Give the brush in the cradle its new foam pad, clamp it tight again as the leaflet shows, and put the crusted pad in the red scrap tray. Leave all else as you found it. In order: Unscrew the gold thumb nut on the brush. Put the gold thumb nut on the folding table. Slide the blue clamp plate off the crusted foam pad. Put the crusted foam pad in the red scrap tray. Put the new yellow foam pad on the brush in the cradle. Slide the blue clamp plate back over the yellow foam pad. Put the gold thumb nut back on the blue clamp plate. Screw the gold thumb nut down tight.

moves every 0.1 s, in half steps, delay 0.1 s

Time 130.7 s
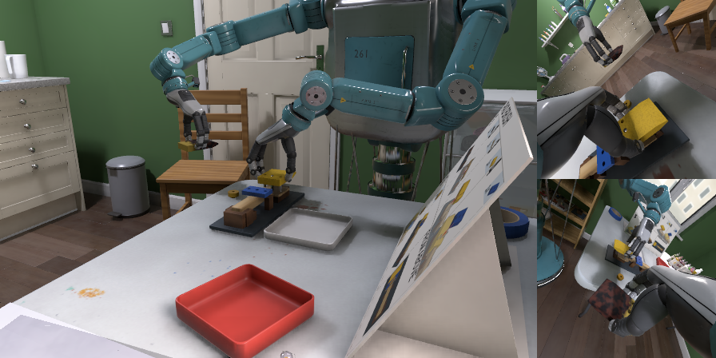C518 R446565527500600500560500420051t515512624i521578625m504578625e460499605 L497576486500600500590500457051t515487624i521421626m504420625e588534471

L500510500
L500510500
L500510500
L500510500
L500508500
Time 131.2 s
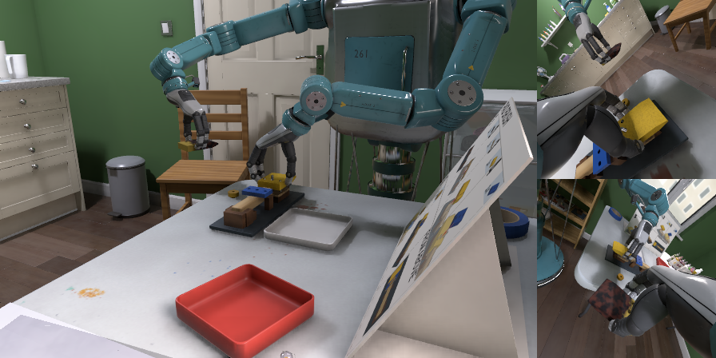C518 R446565527500600500560500420051t515512624i521578625m504578625e460499605 L497579486500600500590500457051t515487624i521421626m504420625e588535471

L500508500
L500508500
L500506500
L500504500
hold
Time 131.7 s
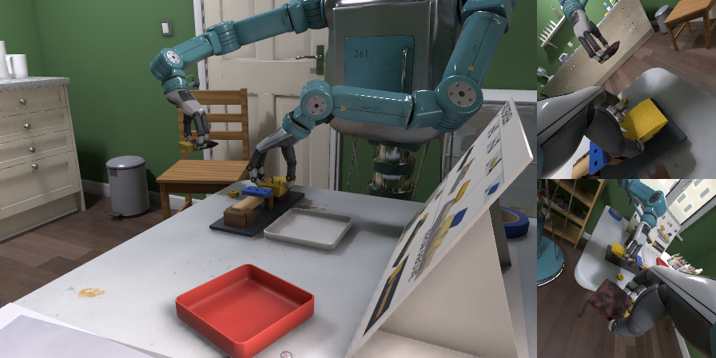C518 R446565527500600500560500420051t515512624i521578625m504578625e460499605 L497580486500600500590500457051t515487624i521421626m504420625e588536472

hold
hold
L500502500
hold
L500502500
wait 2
Lt500491499i500505499m500503499
Lt501500500i500501500m500501500
Lt500501500i500499500m500499500
Lt500502500i500498500m500498500
L500502500t500502500i500498500m500497500
Lt500502500i500497500m500497500
Lt500507500i500492500m500492500
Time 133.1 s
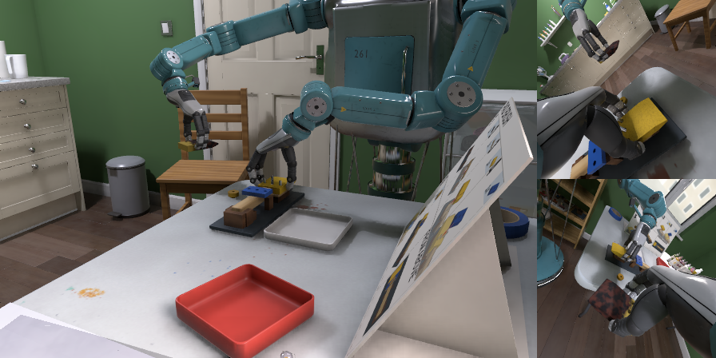C518 R446565527500600500560500420051t515512624i521578625m504578625e460499605 L497581486500600500590500457056t515490624i521419626m504418625e588536472

Lt500508500i500490500m500491500
hold
hold
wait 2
L498498499
L497492497
